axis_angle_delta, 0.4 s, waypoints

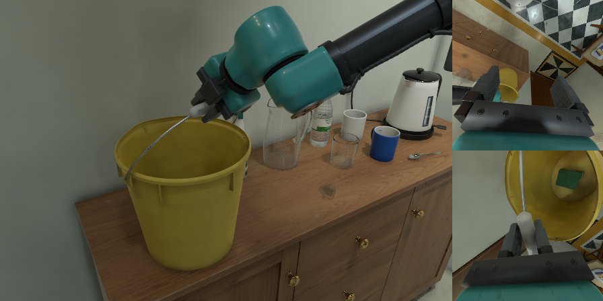R 733 -352 364, 60 -37 -71, -60 37 -71, 26. L 447 -36 564, 0 0 -100, 49 87 0, 94. Camera 581 243 621, 17 -85 -49, -98 -19 -1

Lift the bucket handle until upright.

right position: 0.7 -0.5 0.4; rotation: 0.56 0.83 0.01 0.8
